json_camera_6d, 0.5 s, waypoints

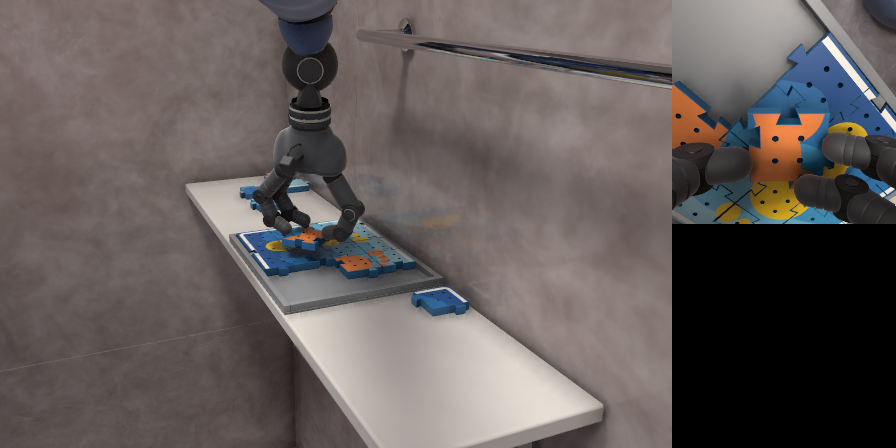R -40 14 1037, -2 89 46, -90 -21 37, 37, tips 0 -33 159, 15 35 161, -15 18 157. Base. Camera 403, 0 -94 -33
{"arm": {"position": [-0.040, 0.014, 1.037], "rotation": [-0.431, 0.411, -0.803, -0.902, -0.215, 0.374], "gripper": 0.037, "thumb": [0.000, -0.033, 0.159], "index": [0.015, 0.035, 0.161], "middle": [-0.015, 0.018, 0.157]}, "base": [0.000, 0.000, 0.000]}

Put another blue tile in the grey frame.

{"arm": {"position": [-0.013, 0.034, 0.986], "rotation": [-0.895, 0.254, -0.366, -0.440, -0.368, 0.819], "gripper": 0.022, "thumb": [0.000, -0.024, 0.156], "index": [0.015, 0.019, 0.154], "middle": [-0.015, 0.019, 0.157]}, "base": [0.000, 0.000, 0.000]}
